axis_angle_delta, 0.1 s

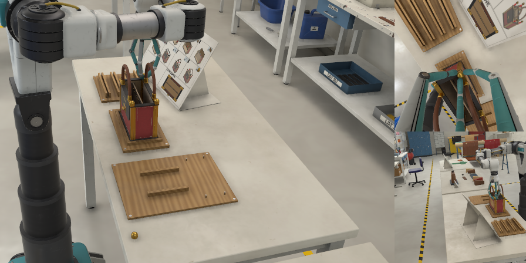R 421 217 161, 0 0 -100, 44 -90 0, 17, tips 0 -15 200, 13 8 200, -12 7 199. Base. Camera -138 -1256 909, 41 75 -53, 90 -43 8

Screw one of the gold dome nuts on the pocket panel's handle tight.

position: 0.0 0.1 0.0; rotation: 0.00 0.00 -1.00 16.5; gripper: 0.0; thumb: 0.0 0.8 -0.3; index: -1.0 -0.6 -0.5; middle: 0.9 -0.6 -0.4
base: 0.0 0.0 0.0
